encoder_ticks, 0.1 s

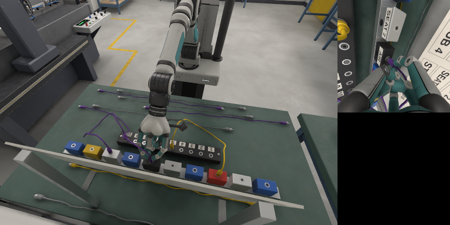R joints 3 29 84 1 28 33, 811 -32 101, 63 -2 -78, 62 -59 52, 25, tips 0 23 110, 13 -4 146, -16 -18 82, -8 11 146, -23 -8 146. Torso joints 510. Base. Camera 1047 88 619, -65 -15 -75, -22 97 0
2079,2375,3005,2061,2366,2428,25,0,23,110,13,-4,146,-16,-18,82,-8,11,146,-23,-8,146,510,0,0,2048

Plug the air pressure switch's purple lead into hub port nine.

2079,2355,3028,2062,2362,2427,26,0,28,100,14,-5,146,-13,-17,93,-8,11,147,-23,-8,146,510,0,0,2048
